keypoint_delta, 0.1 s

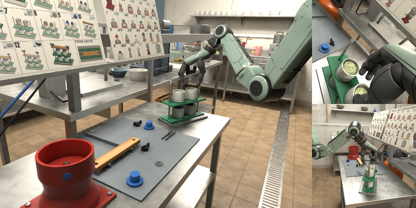R 183 241 1092, 0 100 -1, -97 0 25, 45, tips 19 24 148, 31 88 150, 8 88 150, -13 49 74. Base. Camera 442, 1 31 95, 100 -4 0

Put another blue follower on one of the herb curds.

R485491454503500495496500504t501500500i500500500m500501500r500500505 B500500500
